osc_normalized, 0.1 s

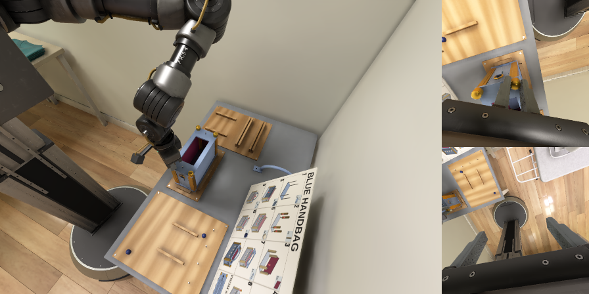R 336 -154 516, 0 0 -100, 0 -100 0, 110. L 365 261 149, 0 0 -100, -92 39 0, 17. Camera 676 56 735, -29 50 -82, 85 53 2

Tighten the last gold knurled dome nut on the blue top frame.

[0.000, 0.000, 0.000, 0.000, 0.000, 0.000, -1.00, 0.000, 0.000, 0.000, -0.003, -0.005, -0.352, 0.76]
